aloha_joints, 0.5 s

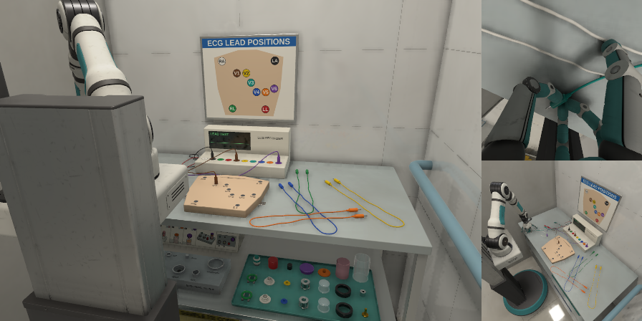R joints -46 40 118 -3 21 158, 377 324 6, 3 0 -100, -34 -94 -1, 10, tips 0 -12 133, 94 -29 143, 8 11 134, -6 12 134, -89 -29 145. Torso joints 753. Base. Camera -583 -429 570, 91 22 -35, 23 -97 -3
[-0.804, 0.696, 2.052, -0.050, 0.372, 2.766, 0.06, 0.000, -0.012, 0.133, 0.094, -0.029, 0.143, 0.008, 0.011, 0.134, -0.006, 0.012, 0.134, -0.089, -0.029, 0.145, 0.753, 0.000, 0.000, 0.000]

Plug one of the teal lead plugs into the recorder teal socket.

[-0.803, 0.696, 2.051, -0.049, 0.374, 2.765, 0.00, 0.000, 0.000, 0.123, 0.089, -0.029, 0.145, 0.001, 0.001, 0.124, -0.001, 0.000, 0.125, -0.089, -0.029, 0.145, 0.753, 0.000, 0.000, 0.000]
